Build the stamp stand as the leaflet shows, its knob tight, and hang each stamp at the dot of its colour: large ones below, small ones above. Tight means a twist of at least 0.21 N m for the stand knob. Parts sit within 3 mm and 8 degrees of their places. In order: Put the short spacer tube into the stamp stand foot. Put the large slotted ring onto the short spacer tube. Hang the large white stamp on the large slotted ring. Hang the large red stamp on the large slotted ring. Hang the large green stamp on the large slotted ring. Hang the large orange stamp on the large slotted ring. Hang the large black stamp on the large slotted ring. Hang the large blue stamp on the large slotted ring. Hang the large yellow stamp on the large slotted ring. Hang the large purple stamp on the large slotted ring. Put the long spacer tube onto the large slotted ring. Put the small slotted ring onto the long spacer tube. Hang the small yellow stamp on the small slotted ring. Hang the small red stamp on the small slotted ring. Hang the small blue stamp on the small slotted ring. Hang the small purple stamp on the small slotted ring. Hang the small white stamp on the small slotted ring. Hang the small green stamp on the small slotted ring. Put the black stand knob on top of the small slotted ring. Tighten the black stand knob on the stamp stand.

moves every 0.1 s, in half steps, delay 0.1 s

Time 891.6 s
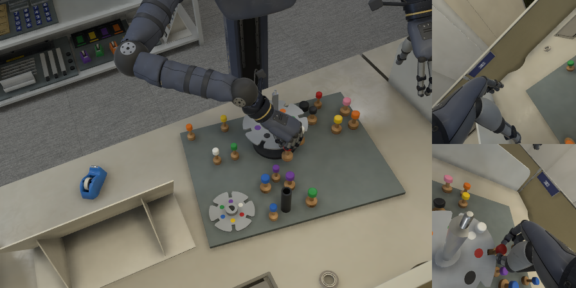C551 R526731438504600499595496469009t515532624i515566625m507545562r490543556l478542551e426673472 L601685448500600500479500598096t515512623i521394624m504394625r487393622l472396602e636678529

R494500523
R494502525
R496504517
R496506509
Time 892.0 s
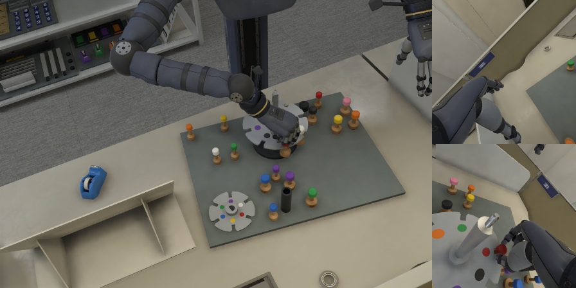C551 R524731443505600498595494470009t515532624i515566625m507545562r490543556l478542551e423673474 L601685448500600500479500598096t515512623i521394624m504394625r487393622l472396602e636678529

R499506504
hold
hold
hold
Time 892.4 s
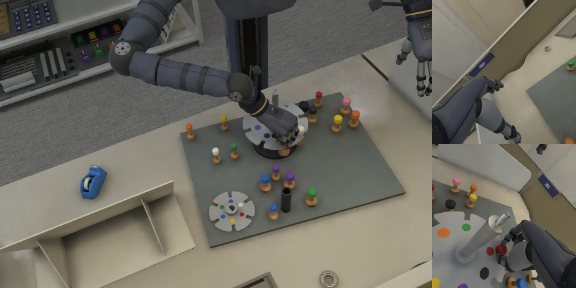C551 R524732444505600498595495469009t515532624i515566625m507545562r490543556l478542551e423674474 L601685448500600500479500598096t515512623i521394624m504394625r487393622l472396602e636678529

Rt501506498i501493498
Rt501500500i500499500
Rt500499500i500502500
Rt500498500i500503500
Rt500497500i500504500
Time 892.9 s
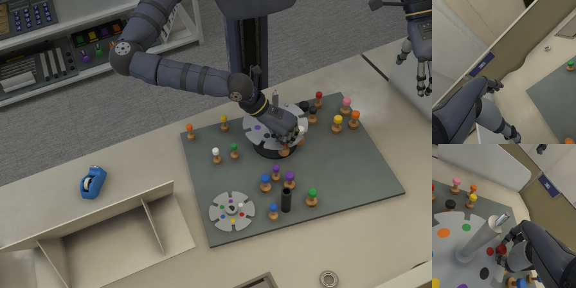C551 R524732444505600498595495469011t515530624i515568625m507545562r490543556l478542551e423674474 L601685448500600500479500598096t515512623i521394624m504394625r487393622l472396602e636678529

Rt500493500i500505500m500499503r500499502l500499501
Ri500502500m500499507r500497503l501498505
Rt500495500i500501500m500498507r500499505l500499503
Rm499500506r500499503l501498505
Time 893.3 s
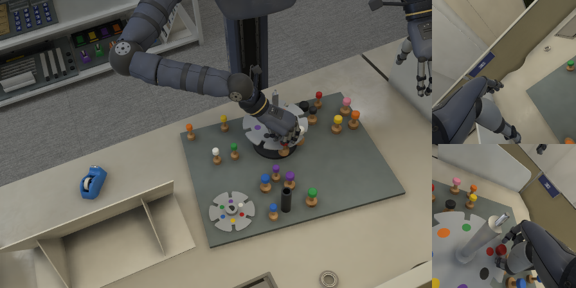C551 R524732444505600498595495469019t515524624i515572625m507544566r490542558l478541553e423674474 L601685448500600500479500598096t515512623i521394624m504394625r487393622l472396602e636678529

Rm499500505r500501504l501499504
R500488500r500501504e499488498
R500468498500502500500l500500502e497478495
R506458483500508500500m500501501r500500502
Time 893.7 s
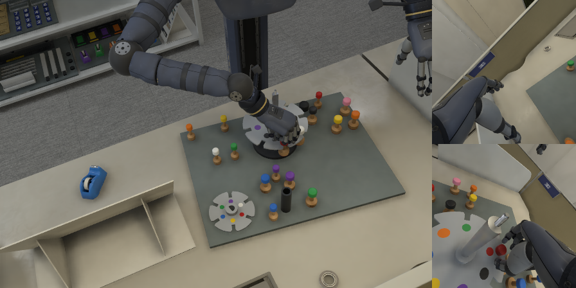C551 R524731444505600498595495469021t515522624i515572625m506543573r490542563l479539558e423673474 L601685448500600500479500598096t515512623i521394624m504394625r487393622l472396602e636678529

R516462459501520502500l500500501
R526472438501530502500r500499501
R532480428501534502500m500500501
R532492428501536502500r500499501
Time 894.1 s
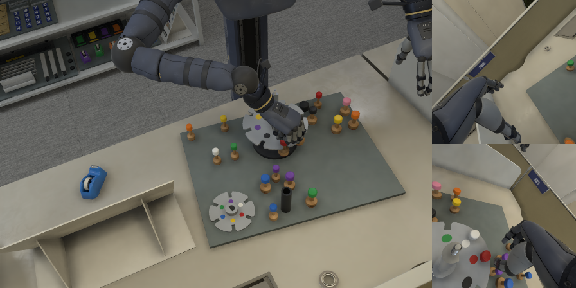C551 R527723436504600498590496457021t515522624i515572625m506544574r490541565l478539559e428669471 L601685448500600500479500598096t515512623i521394624m504394625r487393622l472396602e636678529

R531502427501536502500
R530512429501536502500e562500484
R530522429500536502500e567502486
R529534433500534502500
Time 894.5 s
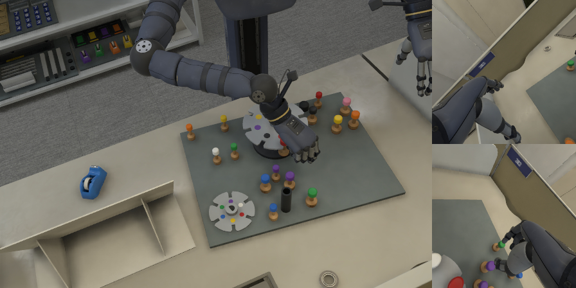C551 R534723420502600500575499434021t515522624i515572625m506543574r490540566l478539559e441669467 L601685448500600500479500598096t515512623i521394624m504394625r487393622l472396602e636678529

R525542440500530502500
R517542457500524502500
R508536477
R502528492498504501500
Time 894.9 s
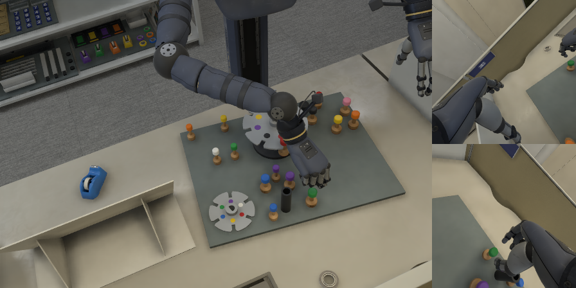C551 R539731407500600501558500419021t515522624i515572625m506543574r490540566l478539559e455672466 L601685448500600500479500598096t515512623i521394624m504394625r487393622l472396602e636678529

R500518500
R500508500
hold
hold
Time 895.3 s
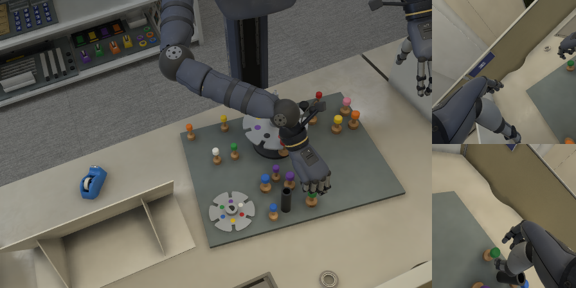C551 R540735406500600500557500418021t515522624i515572625m506543574r490540566l478539559e457674466 L601685448500600500479500598096t515512623i521394624m504394625r487393622l472396602e636678529

hold
R500516502
R500530502500500498500
R500532502
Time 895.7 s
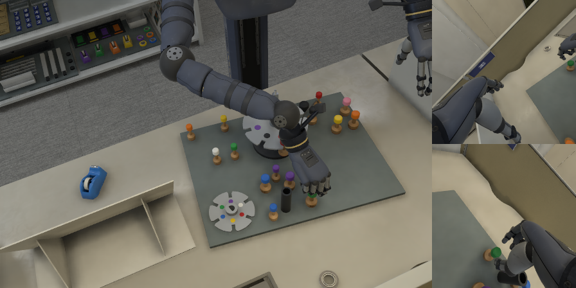C551 R540738406500600500557500418021t515522624i515572625m506543574r490540566l478539559e457675466 L601685448500600500479500598096t515512623i521394624m504394625r487393622l472396602e636678529

R500522500
R500514500
R500508500
hold
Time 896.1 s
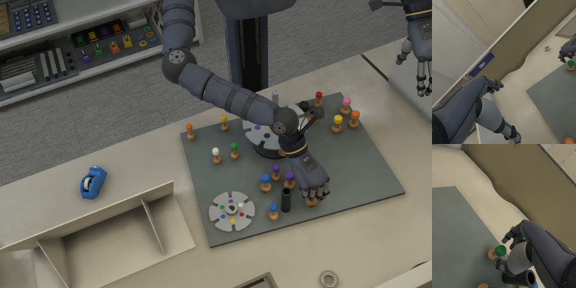C551 R540742406501600500557500418021t515522624i515572625m506543574r490540566l478539559e458678467 L601685448500600500479500598096t515512623i521394624m504394625r487393622l472396602e636678529

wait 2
Rt500504500i500495500
hold
Rt500504500i500495500
Rt500503500i500495500
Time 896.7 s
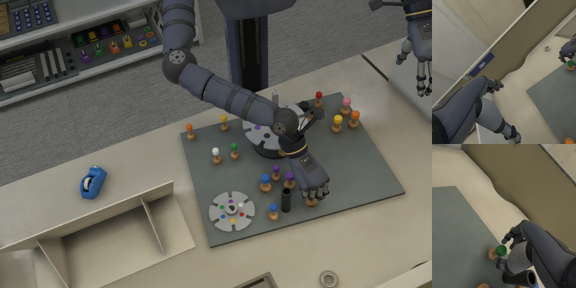C551 R540742406501600500557500418016t515525624i515569625m506543574r490540566l478539559e458678467 L601685448500600500479500598096t515512623i521394624m504394625r487393622l472396602e636678529

Rt500503500i500495500
Rt500503500i500495500
Rt500501500i500499500
Rt500504499i500495498m500500499
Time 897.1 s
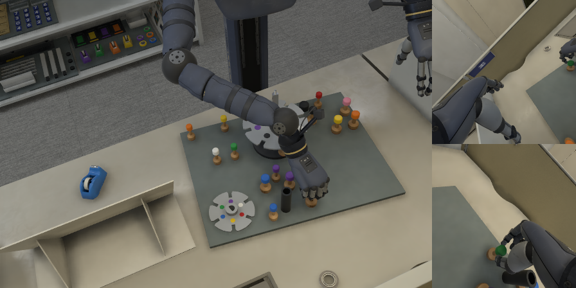C551 R540742406501600500557500418012t515527624i515565626m506543574r490540566l478539559e458678467 L601685448500600500479500598096t515512623i521394624m504394625r487393622l472396602e636678529

Rt501509498i501489497m500500497r500500497l500500498
Rt501514496i502486495l501500497
R502492507i502487496m500500497r500500497
R506478518t501515496i502487496m500500497r500500497l501501497
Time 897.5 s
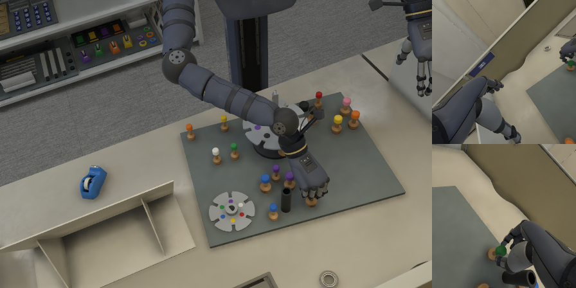C551 R540742406501600500557500418010t515528624i515563625m506544571r490540563l479539557e457678467 L601685448500600500479500598096t515512623i521394624m504394625r487393622l472396602e636678529

R515470541t501514496m500500497r500500497e487482495
R526476570m500500497r500500497l500500498e486486497
R533484591m500500497r500500497l500500498
R536486596
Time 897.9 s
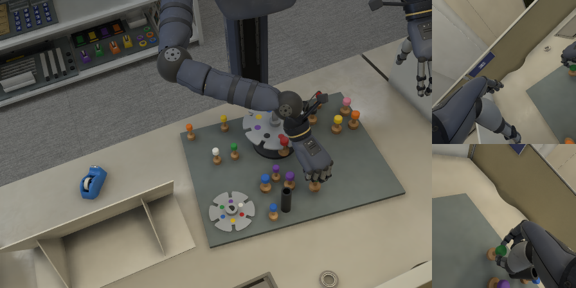C551 R545736420501600499557499418010t515529624i515563625m506544567r490540559l479540554e455676467 L601685448500600500479500598096t515512623i521394624m504394625r487393622l472396602e636678529

R538486596m500500497r500501498l500501498
R538486596e518502500
R535486597i502486496m500500497r500501498l500501498e523500499
R531486598501500502500e527504500
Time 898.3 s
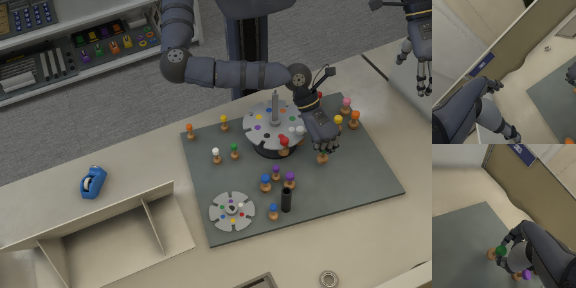C551 R553733441501600499557499418010t515529624i515563625m506544564r490541557l478541552e458677467 L601685448500600500479500598096t515512623i521394624m504394625r487393622l472396602e636678529

R522488600e524508502
R506490600m500501499r499502499e514508503
R484492591e497508503
R461494575e477508502
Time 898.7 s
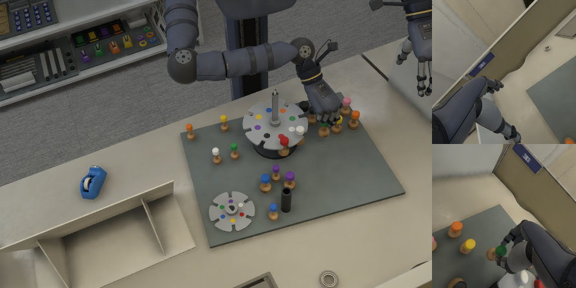C551 R555731463500600500557500418010t515529624i515563625m506545563r490543556l478541551e460679467 L601685448500600500479500598096t515512623i521394624m504394625r487393622l472396602e636678529

R454498550e467506502
R461500523e469502501
R472500503
R484500498
